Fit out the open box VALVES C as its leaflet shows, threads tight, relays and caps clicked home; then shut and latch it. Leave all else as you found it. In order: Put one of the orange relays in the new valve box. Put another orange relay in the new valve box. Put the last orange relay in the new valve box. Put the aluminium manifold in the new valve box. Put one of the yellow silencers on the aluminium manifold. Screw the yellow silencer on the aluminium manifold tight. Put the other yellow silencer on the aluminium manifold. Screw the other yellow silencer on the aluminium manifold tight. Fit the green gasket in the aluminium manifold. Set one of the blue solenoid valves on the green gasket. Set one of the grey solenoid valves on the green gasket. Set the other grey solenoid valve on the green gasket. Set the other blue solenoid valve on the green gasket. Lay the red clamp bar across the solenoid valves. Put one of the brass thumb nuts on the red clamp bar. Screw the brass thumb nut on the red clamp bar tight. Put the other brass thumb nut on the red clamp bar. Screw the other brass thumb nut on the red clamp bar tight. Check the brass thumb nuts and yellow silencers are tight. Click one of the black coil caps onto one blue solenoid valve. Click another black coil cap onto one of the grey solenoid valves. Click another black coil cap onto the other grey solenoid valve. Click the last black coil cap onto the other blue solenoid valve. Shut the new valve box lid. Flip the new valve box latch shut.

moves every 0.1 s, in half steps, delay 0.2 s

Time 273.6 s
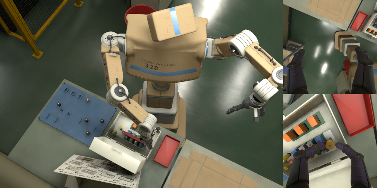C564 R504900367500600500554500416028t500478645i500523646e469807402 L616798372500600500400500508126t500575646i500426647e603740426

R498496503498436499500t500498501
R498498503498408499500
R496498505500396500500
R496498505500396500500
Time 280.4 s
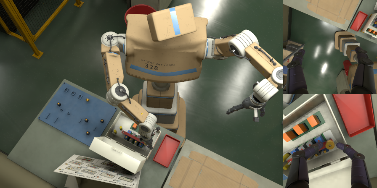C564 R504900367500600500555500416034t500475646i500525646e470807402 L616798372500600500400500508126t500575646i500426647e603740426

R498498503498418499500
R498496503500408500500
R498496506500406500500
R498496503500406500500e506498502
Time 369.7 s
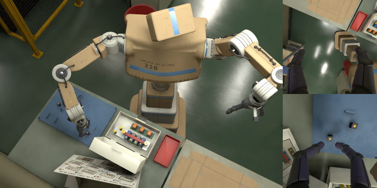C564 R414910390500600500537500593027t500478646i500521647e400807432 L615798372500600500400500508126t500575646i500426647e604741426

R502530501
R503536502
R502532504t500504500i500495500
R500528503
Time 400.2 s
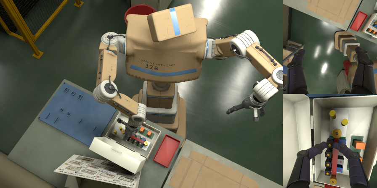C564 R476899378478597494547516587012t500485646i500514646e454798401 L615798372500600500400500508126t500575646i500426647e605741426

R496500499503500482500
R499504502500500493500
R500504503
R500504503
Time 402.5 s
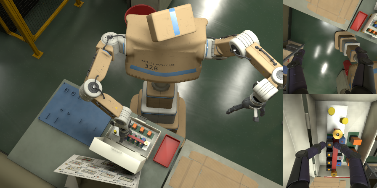C564 R475899377500600499548501587021t500480646i500517646e439798404 L615798372500600500400500508126t500575646i500426647e605741427

R510434500501574498500t500471500i500529500
R513458500502592501500t500470500i500531500
R513476500502600501500t500480500e517488498
R514480501500604500500e517488498
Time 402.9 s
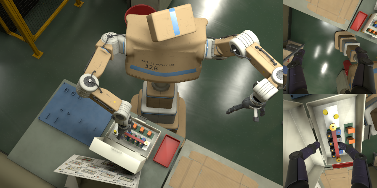C564 R476884377500600499573500569058t500461646i500536647e436791406 L615798372500600500400500508126t500575646i500426647e605741427

R516480499500600500500e517488498
R513482500501596498500e514490498
R510484500500582500500i500501500e513488500
R508488503500560500500e513488500
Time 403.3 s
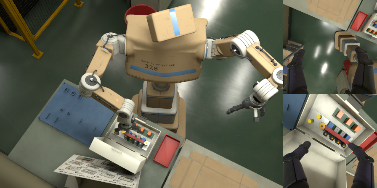C564 R480879376499600500600500499099t500442646i500557647e440788406 L616798372500600500400500508126t500575646i500426647e605741427

R505492504500536500500
hold
hold
hold
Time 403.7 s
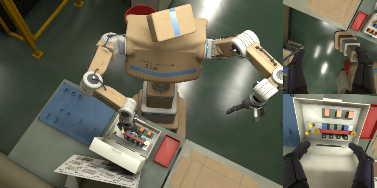C564 R482877376500600500589500454100t500441646i500558647e442786406 L616798372500600500400500508126t500575646i500426647e605741427

B497501500
B487506500
B473512500
B461516500
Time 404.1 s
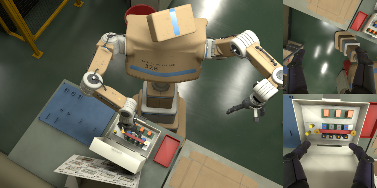C564 R482877376500600500588500453100t500441646i500558647e442786406 L615798372500600500400500508126t500575646i500426647e605741427

B454519501
B453520501
B458518500
B468514500
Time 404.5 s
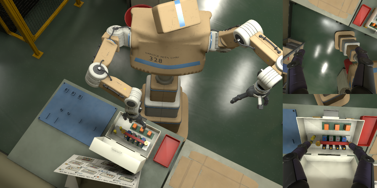C564 R490877392500600500588500453100t500441646i500558647e449786421 L623798388500600500400500508126t500575646i500426647e613741443

R493502492501502498500 B481509500
hold
hold
hold
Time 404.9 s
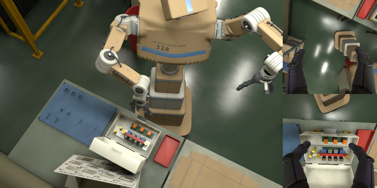C564 R498877406500600500588500453100t500441646i500558647e457786434 L632798402500600500400500508126t500575646i500426647e621742455

hold
hold
hold
R499498502
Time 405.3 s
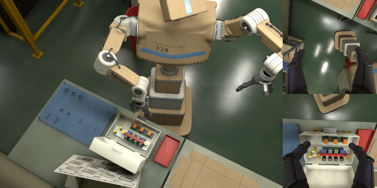C564 R497877405500600500588500452100t500441646i500558647e457786435 L631798400500600500400500508126t500575646i500426647e621741456

hold
hold
hold
R489480484495500504500t500505500i500496500
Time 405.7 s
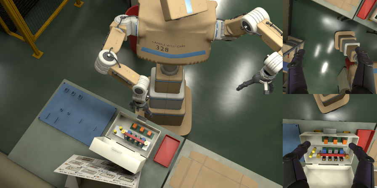C564 R497877405500600500588500452100t500441646i500558647e457786435 L631798401500600500400500508126t500575646i500426647e621741456

R476460462488500506500
R465442441484500508500t500505500i500496500
R457432427482500511500i500495500
R455428421479500512500
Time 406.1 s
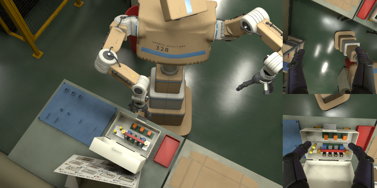C564 R495873401498600496588500452094t500445646i500555647e457784435 L631798401500600500400500508126t500575646i500426647e621741456

R453426419479500512500t500497500i500495500
R451432418478500513500i500495500
R451446415475500514500t500497500i500495500
R447470407473500512500i500495500e532506491
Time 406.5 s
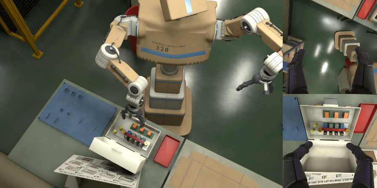C564 R485858383490598482588500452088t500446646i500551647e460776437 L631798401500600500400500508126t500575646i500426647e621741456

R445494403474500515500i500495500
R445504401472498514500i500495500
R447510407473500512500i500495500e526566475
R457514427478500513500i500495500e530568477
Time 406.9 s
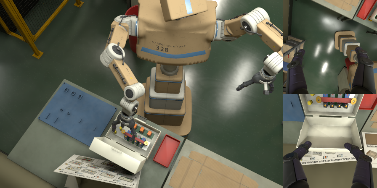C564 R473851362481592466588500452085t500444646i500545647e467777436 L631798401500600500400500508126t500575646i500426647e621741456

R467518450483500510500i500495500
R484522475488500506500i500495500
R495530496492500504500i500495500
R501530508i500495500
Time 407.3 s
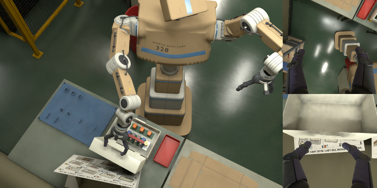C564 R464854344474584452588500453080t500443646i500540647e472788432 L631798401500600500400500508126t500575646i500426647e620741456

R502526511i500495500
R502516511i500495500
Ri500495500
Ri500495500
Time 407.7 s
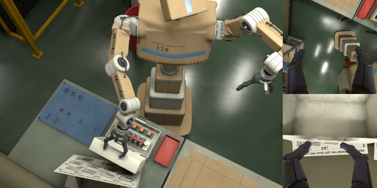C564 R464860344473582450588500452074t500443646i500534647e470791431 L631798401500600500400500508126t500575646i500426647e621741456

Ri500495500
Ri500495500
Ri500495500
Ri500494500
hold
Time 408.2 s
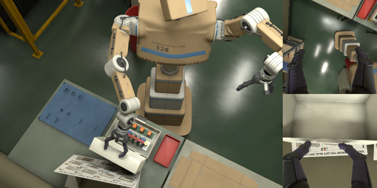C564 R464860344473582449588500452070t500443646i500529647e469791431 L631798401500600500400500508126t500575646i500426647e621741456

Ri500494500
Ri500494500
Ri500494500
R499498512i500494500
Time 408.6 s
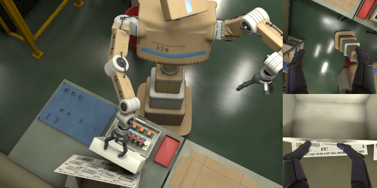C564 R464860344473582449588500453065t500443646i500525647e469791431 L631798401500600500400500508126t500575646i500426647e621741456

R504494518i500494500
R510490527i500494500
R514486535i500494500
R519484547i500493499
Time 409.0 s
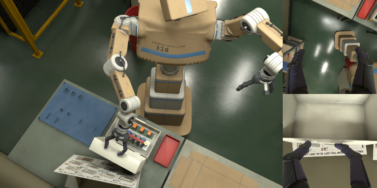C564 R465860345473582449588500452060t500443646i500520647e468790432 L631798401500600500400500508126t500575646i500426647e621741456

R525484556i500492499e473484510
R529488567t500509500i500494498e477482510
R531494571t500521499i500481491e487478510
R535500576t500533496i500467481e492484507
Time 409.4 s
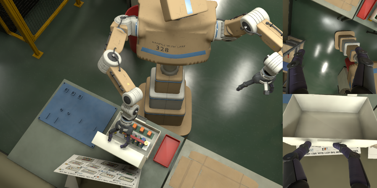C564 R470856355473581448588499453054t500444646i500514647e462785434 L631798401500600500400500508126t500575646i500426647e621741456

R538506576t500538492i500460472e502480507
R537514573t500531491i500471479e515476506
R540520573t500522493i500489495e523480502
R539528575t500520493i500492497e530484500
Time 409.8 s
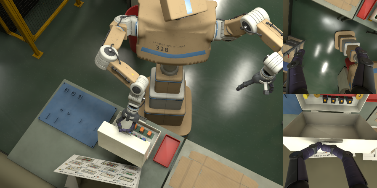C564 R478856371473581449588500453000t500475643i500484630e459779437 L631798401500600500400500508126t500575646i500426647e621741456

R536536572t500499503i500525516e534494495
R531540561t500501502e536504492
R529546557t500504501e543506493
R525550549t500478502e542514491
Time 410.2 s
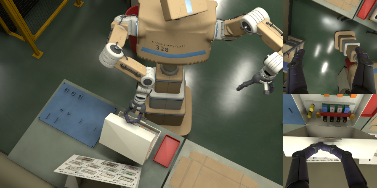C564 R487863386473581449588500453000t500477645i500491638e465775437 L631798401500600500400500508126t500575646i500426647e621741456

R520552543t500477501
R514550535t500489500
R510552533t500505499
R508550526t500505499
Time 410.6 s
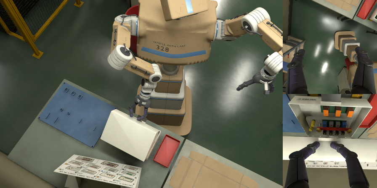C564 R493874397473582449588500453031t500461647i500508646e474778435 L632798401500600500400500508126t500575646i500426647e621742456

R504546521t500505500
R502538514t500504500
R502532511
R500526507t500505500i500501500
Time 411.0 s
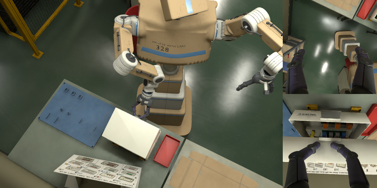C564 R495884402473582450588500453025t500467646i500509646e480786433 L631798401500600500400500508126t500575646i500426647e621742456

R498522506t500505500
R498518503
R499514502t500505500
R497508500t500505500
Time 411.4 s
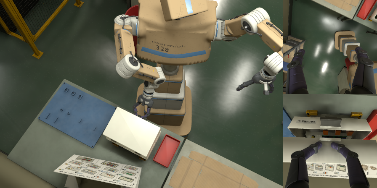C564 R496890404473582450588500453021t500473646i500510646e483792432 L631798401500600500400500508126t500575646i500426647e621742456

R496504499t500505500
R497502498t500505500
R498502496t500505500e504498501
Rt500506500
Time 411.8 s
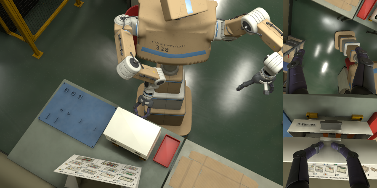C564 R496892405473582450588500452017t500476646i500510646e483794431 L631798401500600500400500508126t500575646i500426647e621742456

R498500496t500506499
Rt500506499
R497502498t500506499
R497502498t500505500
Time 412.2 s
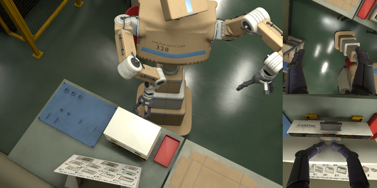C564 R497893405473582450588500452013t500481646i500510646e485794431 L631798401500600500400500508126t500575646i500426647e621742456

Rt500505500
R497500498t500505500
Rt500505498i500495498
R496502495t500515493i500479490
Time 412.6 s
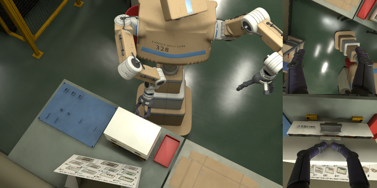C564 R497894405473582450588500452009t500484647i500510646e485795431 L631798401500600500400500508126t500575646i500426647e621742456

R498502496t500523488i500468481
R497502498t500517492i500477487
R496500499t500513494i500484491
R496500499t500498502i500508503
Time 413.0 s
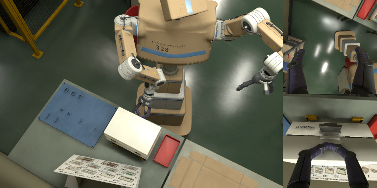C564 R497895405473582450588500452000t500491644i500502643e485796431 L631798401500600500400500508126t500575646i500426647e621742456

R496500499i500508503
R496502499i500507503
hold
Rt500498502
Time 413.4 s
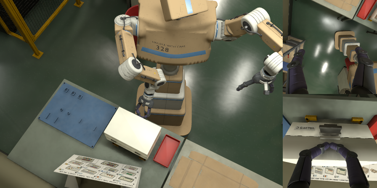C564 R497896405473582450588500453000t500491645i500508645e485797431 L631798401500600500400500508126t500575646i500426647e621742456

hold
Rt500498502
Rt500497501
R497498500t500497501
R507498518
R517500538t500497501
R524506551t500500499
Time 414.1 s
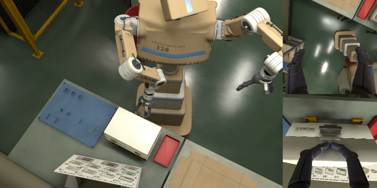C564 R497896406473582450588500453003t500490646i500510647e486797431 L631798401500600500400500508126t500575646i500426647e621742456

R525514549t500501499
R518534533
R505554516t500501500
R498562503
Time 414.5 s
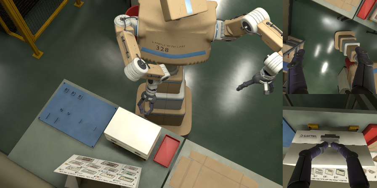C564 R502898414473582449588500453005t500488646i500510647e494801432 L631798401500600500400500508126t500575646i500426647e621741456

R494556495e486554499
R486534485e471536496
R481510476
R486492479
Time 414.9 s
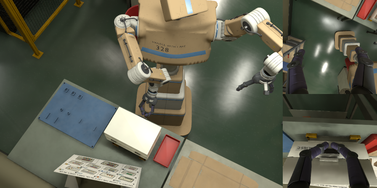C564 R503911415472582450588500452004t500489646i500510647e495813433 L631798401500600500400500508126t500575646i500426647e621742456

R493486490
R497482500
R501480506
R501480506
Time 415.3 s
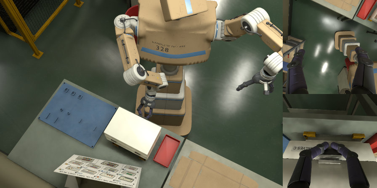C564 R500912411473582450588500452004t500489646i500510647e490813432 L631798401500600500400500508126t500575646i500426647e621741456

R499480504
R498480503
R499480504
R499480502e504478501
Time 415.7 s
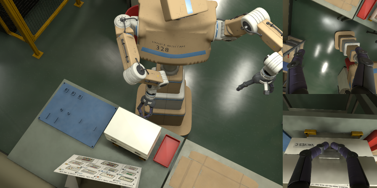C564 R500908412473582449588500453004t500489646i500510647e490810432 L631798401500600500400500508126t500575646i500426647e621742456

R497480500e506476502
R497484500
R495486496
R495488496
